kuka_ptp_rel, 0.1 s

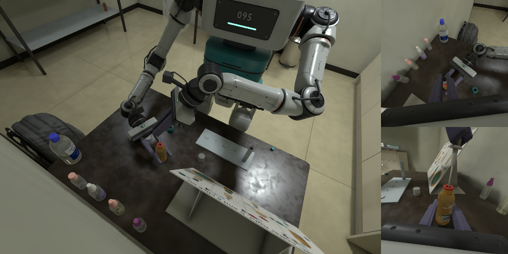R joints 13 24 -14 75 -81 58 -86, 534 -120 36, 41 86 -31, 90 -43 0, 41. L joints 69 6 -68 85 -119 72 9, 525 -142 199, 27 -51 -82, -88 -47 0, 12. Torso joints 365. Base. Camera 828 73 695, -58 -19 -79, -38 92 6

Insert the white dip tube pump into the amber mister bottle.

R: GRIP(35.2)
L: PTP_REL {A1 -1.30, A2 0.27, A3 -0.83, A4 -0.26, A5 -0.90, A6 -1.44, A7 -0.29}
L: GRIP(9.7)
